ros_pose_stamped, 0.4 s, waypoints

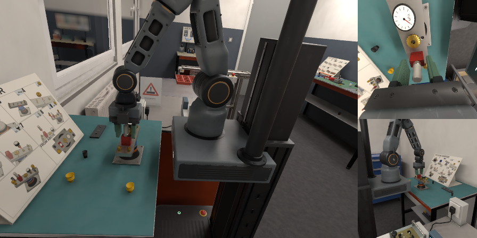R 345 56 131, 0 0 -100, -100 4 0, 40. Base. Camera 234 634 480, -10 -89 -44, -99 6 10
pose: {position: {x: 0.3454, y: 0.0558, z: 0.1307}, orientation: {x: -0.694, y: 0.720, z: 0.002, w: 0.000}}
gripper: {position: 0.0398}
base: {forward: 0.0000, left: 0.0000, turn_left: 0.000}

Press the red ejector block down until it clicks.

pose: {position: {x: 0.3454, y: 0.0558, z: 0.1142}, orientation: {x: -0.695, y: 0.719, z: 0.001, w: 0.001}}
base: {forward: 0.0000, left: 0.0000, turn_left: 0.001}
